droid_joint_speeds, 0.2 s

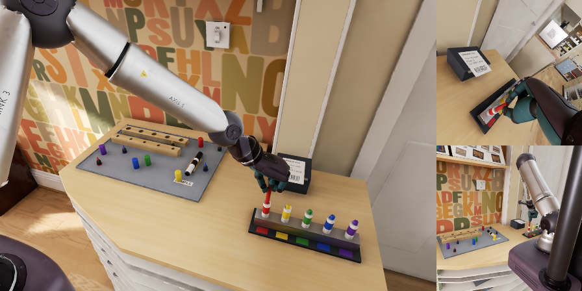R joints 9 46 -36 96 10 11 30, 511 -376 154, 3 -4 -100, 39 -92 4, 0, tips 15 36 124, 16 59 125, 7 44 67, -10 42 59, -21 40 53. Torso joints 705. Base. Camera 18 -400 643, 76 26 -59, 32 -95 0

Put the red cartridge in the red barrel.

[0.07, 0.20, 0.09, 0.00, 0.05, -0.20, 0.03, 1.00, 0.000, 0.000, 0.000, 0.000, 0.000, 0.000, 0.000, 0.000, 0.000, 0.000, 0.000, 0.000, 0.000, 0.000, 0.000, 0.000, 0.000, 0.000, 0.00]
